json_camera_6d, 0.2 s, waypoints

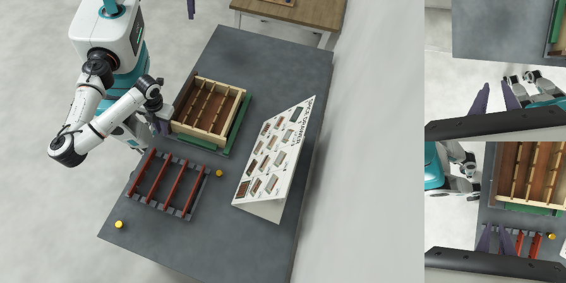R -198 -40 1055, 0 50 87, 94 30 -18, 20. L -101 -633 1327, 0 51 86, -13 85 -51, 34. Base. Camera 1021, 0 -51 -86
{"right": {"position": [-0.198, -0.040, 1.055], "rotation": [0.354, -0.811, 0.467, 0.935, 0.304, -0.181], "gripper": 0.020}, "left": {"position": [-0.101, -0.633, 1.327], "rotation": [0.991, 0.113, -0.065, -0.130, 0.853, -0.506], "gripper": 0.034}, "base": [0.000, 0.000, 0.000]}

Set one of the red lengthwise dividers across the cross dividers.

{"right": {"position": [-0.223, -0.002, 1.034], "rotation": [0.355, -0.806, 0.473, 0.935, 0.306, -0.179], "gripper": 0.020}, "left": {"position": [-0.101, -0.633, 1.327], "rotation": [0.991, 0.113, -0.066, -0.130, 0.854, -0.504], "gripper": 0.034}, "base": [0.000, 0.000, 0.000]}
